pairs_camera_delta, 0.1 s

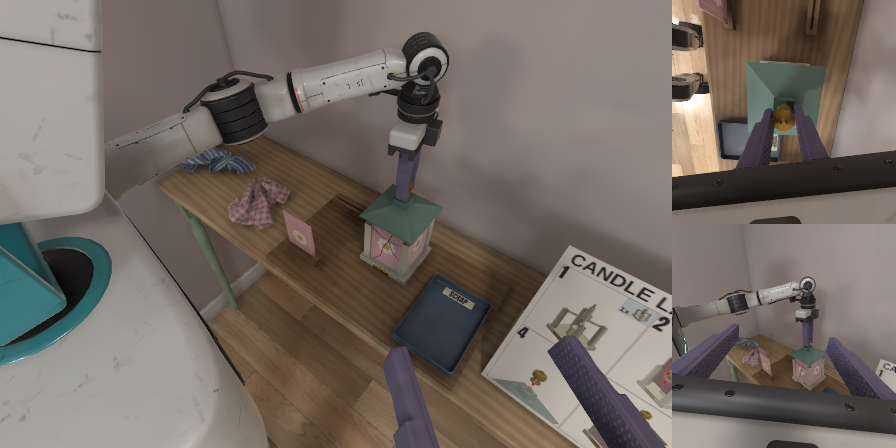R 109 99 248, -16 -67 72, 97 2 24, 128. L 142 -74 721, 3 68 73, 46 -66 59, 29. Base. Camera 1519, -4 -68 -74

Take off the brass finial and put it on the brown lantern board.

R: position x=+0 y=+0 z=+0 | L: position x=+0 y=-1 z=-1 rotation rx=-0.5 ry=-10.1 rz=-11.0 grip=-6 | base forward=+0 left=+0 turn_left=+0.0
